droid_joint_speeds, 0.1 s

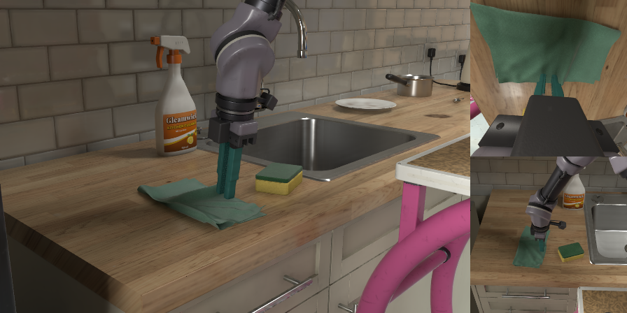R joints -50 40 4 113 -35 28 -13, 576 320 929, 17 -2 -99, 98 -11 17, 11. Camera -56 944 1236, 67 -69 -27, -72 -70 0

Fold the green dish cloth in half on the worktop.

[0.00, 0.01, 0.00, 0.00, 0.00, -0.01, 0.01, 0.86]
